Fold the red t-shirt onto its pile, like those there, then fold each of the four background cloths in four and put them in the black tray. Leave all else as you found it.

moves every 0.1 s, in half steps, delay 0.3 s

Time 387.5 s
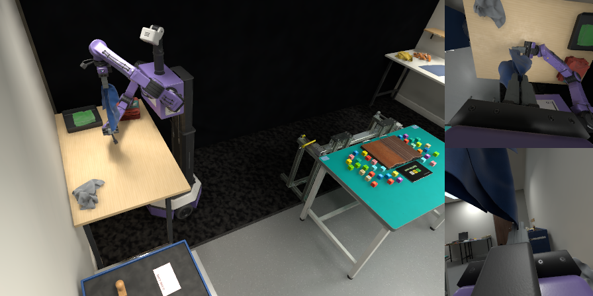C541 R360788598538449423411502455002e343814726 L360717609498600501464498593008e429701585

R489478525529498515500 L510520468500506500500
R489476529533498518500 L512522465500508500500
R488474531537498520500 L512524463498508502500
R488474531537498520500 L514524465498508502500
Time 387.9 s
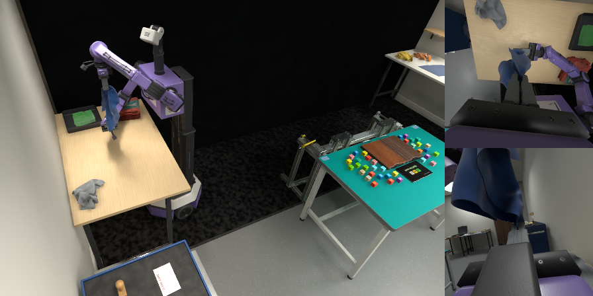C541 R359784601541462417411502455002e333809732 L361719605497600501466498594008e432703582

R489474529537498520500 L514524467498508502500
R489476529537498520500 L514524469500510502500
R487476529537498520500 L510528468500510502500
R487476529537500520500 L507530470500510504500
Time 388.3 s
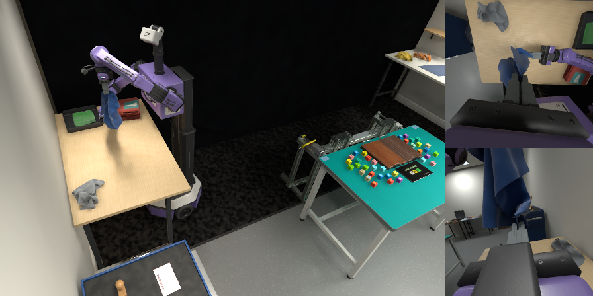C541 R357780607545486412411502454002e316789740 L363722599496600500471498596008e436705579

R487476527537500520500 L507530472498510504500
R487476527537500520500 L507528476498510504500
R487476527537498520500 L507528478498512504500
R485476529537498520500 L507530478500512504500
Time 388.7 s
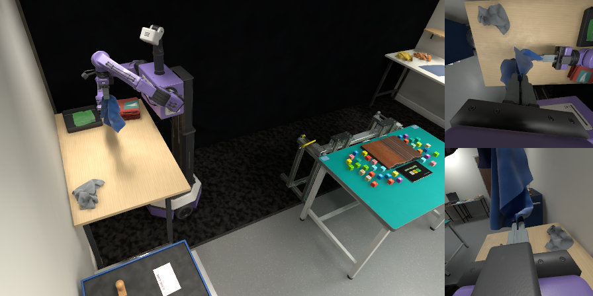C541 R355775612545511412411502455002e306759743 L364726593494600501476498597008e439708576

R487478529537498520500 L507532480500512504500
R485478527537500522500 L507534480500514504500
R487478527537500522500 L505534482500514506500
R487478529539498522500 L505534482500514506500
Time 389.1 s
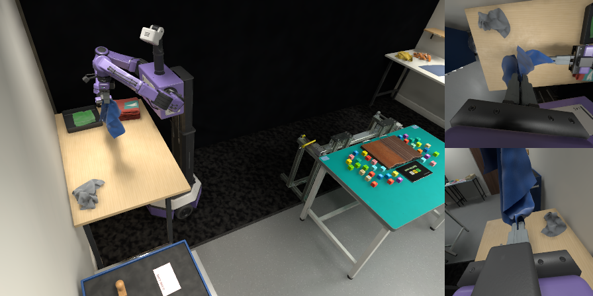C541 R353771617543535417411503455002e309729744 L365731589492600500483498599008e442712573

R489478529539498522500 L505536484500516506500
R491478528539498522500 L503538484500516508500
R491478528537498522500 L503540484500516508500
R491478526537498520500 L503538486500518508500
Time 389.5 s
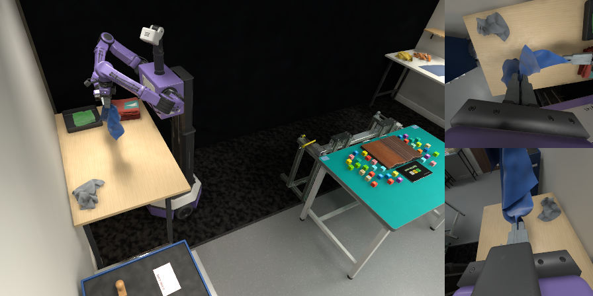C541 R350767623538557427411502455002e322706743 L366736586489599501492498600008e446716570

R493478526537498520500 L503540488500518508500
R495480528537498520500 L500542490500518508500
R495482526535498520500 L500538492500516510500
R497486524531498518500 L500534494500516508500
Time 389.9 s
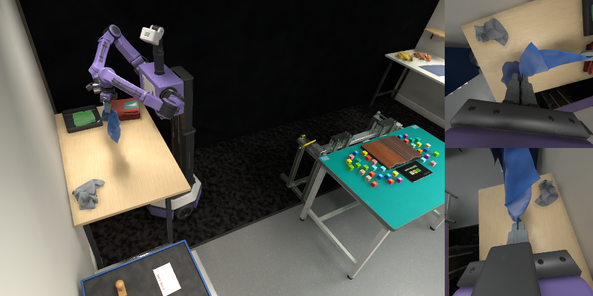C541 R348762628530576442410502456002e334693740 L367742583484599502503498600008e449721568

R497490518525496513500e525484479 L500528494500512508500
R497496512520496509500e509494484 L500524496500510504500
R498500508512498507500e500500490 L500518498
hold
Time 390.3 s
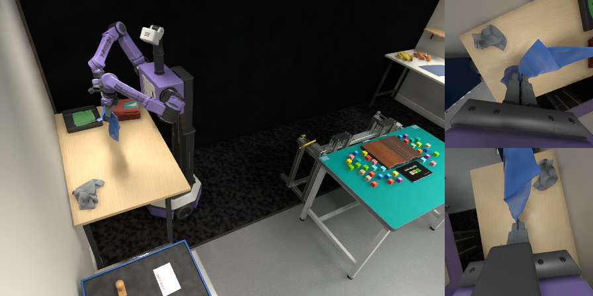C541 R346759633522588458410501456002e343687737 L367747582479598504513499599008e453725566

L500508500
hold
hold
hold
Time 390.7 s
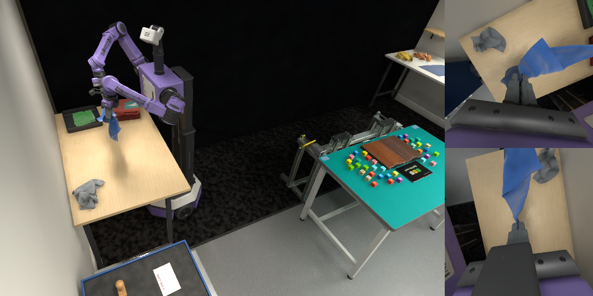C541 R346758634520591462411501455002e344687736 L367749581479598504515499599008e454726566

hold
R498506500504500500500 L500508496502504506540
R498504502506500502500e496502492 L502512494502510510540
R498504504510500504500e497502490 L506518490503516516525
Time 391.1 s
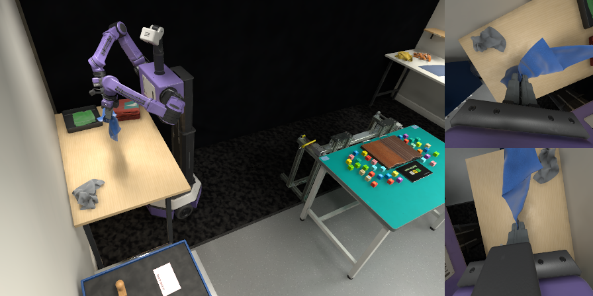C541 R346758634519591462411501455002e344687736 L367749581479598504515499599008e454726566

R498502506514500507500 L509522486505518520500
R498502508516500509500e503498482 L509526482507522526500
R500502508517500511500e505498478 L509530482509524528500
R500500508519500511500e505498476 L509534482509526528500
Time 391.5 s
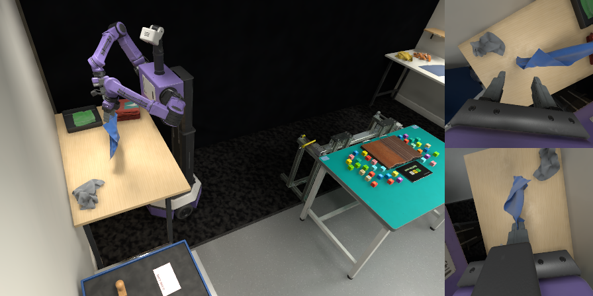C541 R345758635518593467411501455002e343687734 L367751580471595508523499597056e459730565

R498500508519500511500e509498474 L509536484511524527500
R498500508519500511500e507498474 L507538488511524527500
R498502508519500511500e507498474 L506540490511522527500
R498502508519500511500e507500472 L504542492511522527500
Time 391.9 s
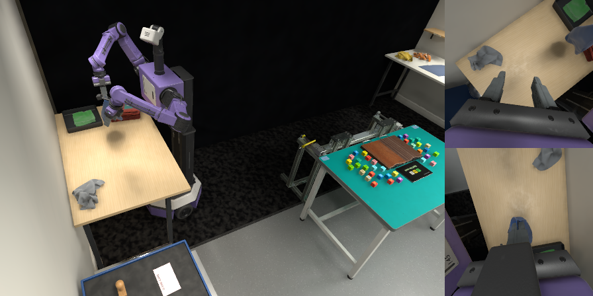C541 R345757637512597478411501455002e344687731 L369756576458589518537499593056e468739565

R498504508519500511500e507500472 L504542494511520525500
R498504508520500509500 L504542494513520525500
R498502508520500509500 L504544496513520525500
R498502506519498511500 L504546496513520525500
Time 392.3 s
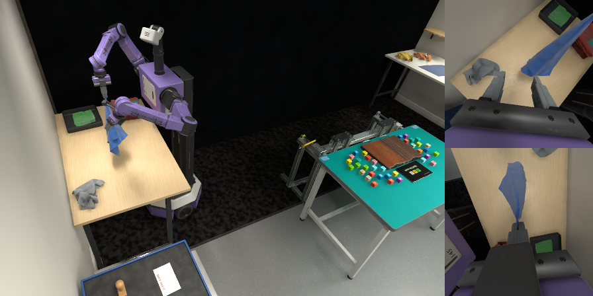C541 R345757639505599490411500455002e346687726 L370762575448579531550499587056e477745567

R498502506519500511500 L502546498513518525500
R498504506519500511500 L502548502515520523500
R498502506517500511500 L500552506517522521500
R498504506517500511500 L496556506519524521500
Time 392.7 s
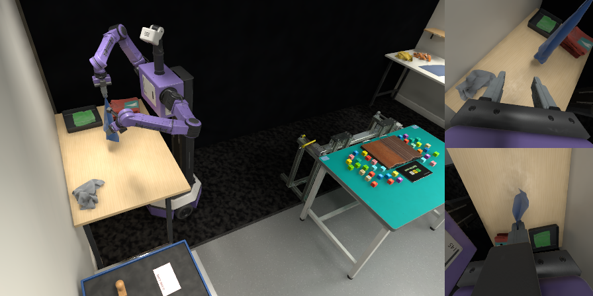C541 R344756640499600502411500455002e349686721 L370770574441568543560501580056e482749569

R498504506518500509500 L494558506521524521500
R498506506520500509500 L494560510521526519500
R498504506520500509500 L493560512521528519500
R498504506518500509500 L493556514521528519500
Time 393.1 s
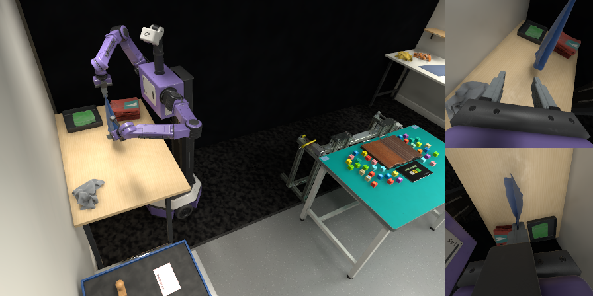C541 R343756642493599513411499455002e353686716 L369778574440555559571501571056e482750569

R498504504516500509500 L493552514519524517500
R498506504512500507500 L493544512515520515500
R500506504510500506500 L496536510511516513500
L498524506
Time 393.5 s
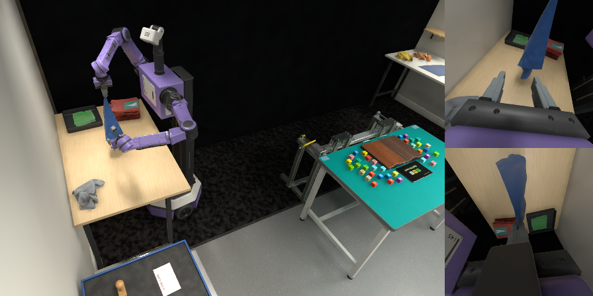C541 R343755643488596524411500455002e356686711 L368788577446540574581501558056e475751566

hold
hold
hold
hold
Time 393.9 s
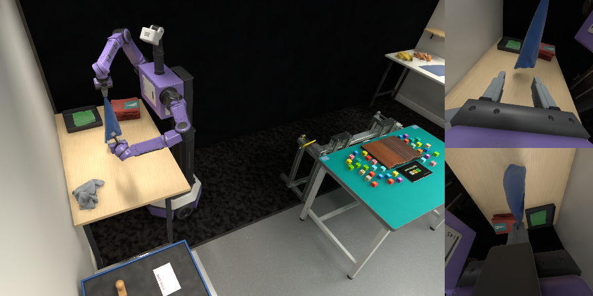C541 R343755643485595528411499455002e358686709 L367792578450533580585503552056e471752565

hold
hold
hold
hold
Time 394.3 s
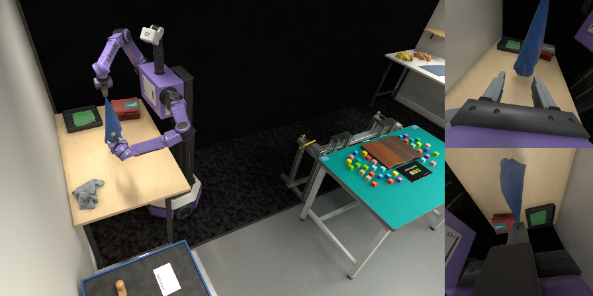C541 R343755643485595528411499455002e358686709 L367792578450533580585503553056e471752565

hold
hold
hold
hold
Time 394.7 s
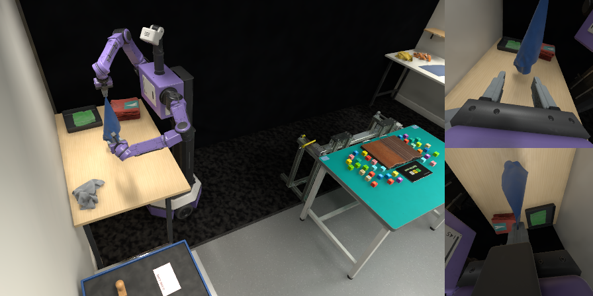C541 R343755643485595528411499455002e358686709 L367792578450533580585503553056e471752565

hold
hold
hold
hold
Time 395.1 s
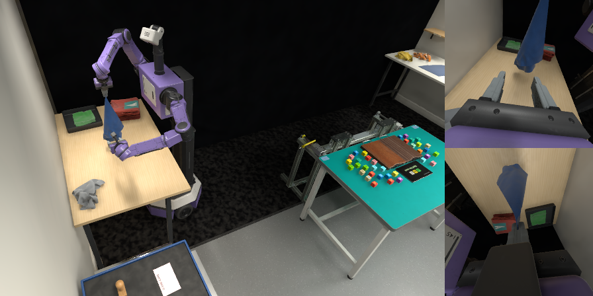C541 R343755643485595528411499455002e358686709 L367792578450533580585503553056e471752565

hold
hold
hold
hold
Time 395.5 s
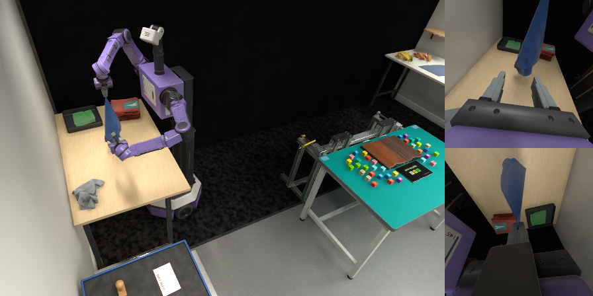C541 R343755643485595528411499455002e358686709 L367792578450533580585503553056e471752565

hold
hold
hold
hold
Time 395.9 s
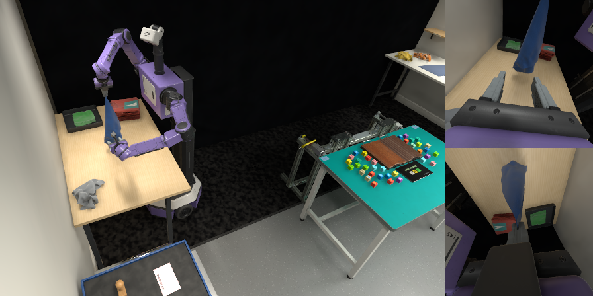C541 R343755643485595528411499455002e358686709 L367792578450533580585503553056e471752565

hold
hold
hold
hold
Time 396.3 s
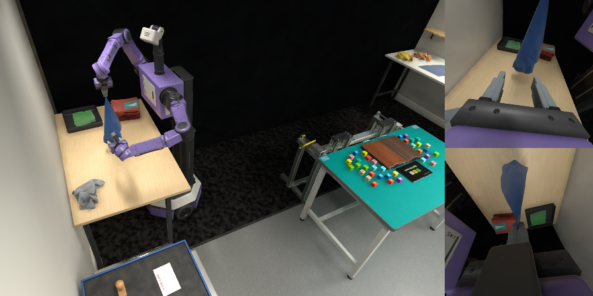C541 R343755643485595528411499455002e358686709 L367792578450533580585503553056e471752565

hold
hold
hold
hold
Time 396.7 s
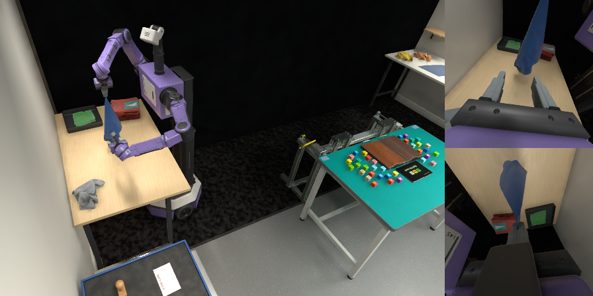C541 R343755643485595528411499455002e358686709 L367792578450533580585503553056e471752565

hold
hold
hold
hold
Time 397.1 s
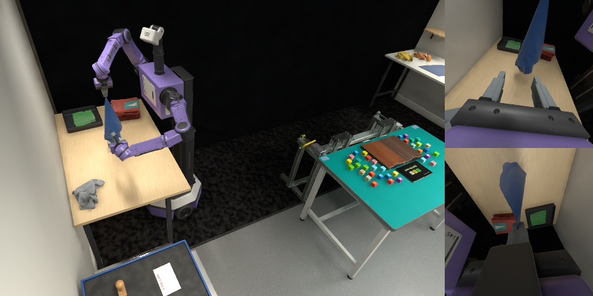C541 R343755643485595528411499455002e358686709 L367792578450533580585503553056e471752565

hold
hold
hold
hold
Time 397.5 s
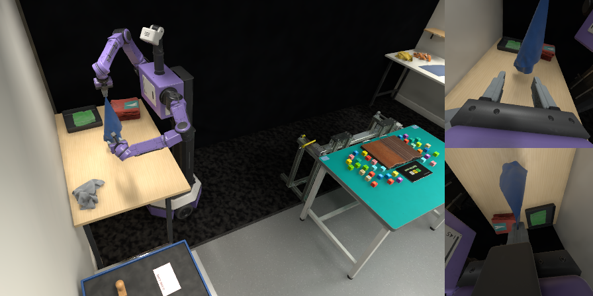C541 R343755643485595528411499455002e358686709 L367792578450533580585503553056e471752565

hold
hold
hold
hold
